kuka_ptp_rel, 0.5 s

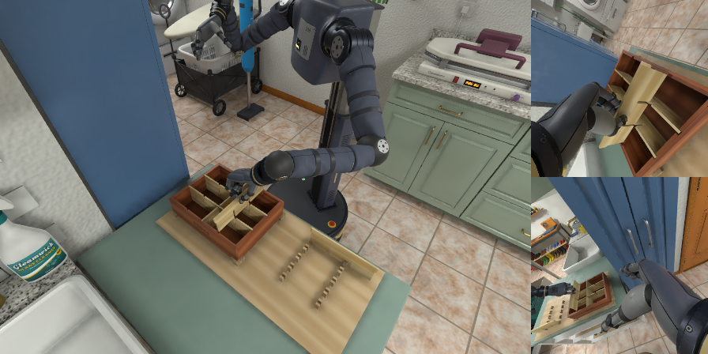R joints 41 36 -20 133 -115 81 -95, 449 -58 405, -8 84 -54, 99 1 -13, 96, tips 15 -12 123, 21 106 124, 4 106 125, -13 107 122, -28 104 102. L joints 7 53 6 91 85 -75 -83, 503 433 145, 35 10 -93, -30 95 -1, 0, tips 17 -41 122, 21 -57 124, 3 -53 122, -10 -40 66, -21 -39 60. Torso joints 790. Base. Camera 630 998 809, -25 -67 -70, -94 33 1

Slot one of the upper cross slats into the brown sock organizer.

L: PTP_REL {A1 -1.72, A2 -0.93, A3 0.31, A4 0.23, A5 -1.07, A6 2.06, A7 -1.63}
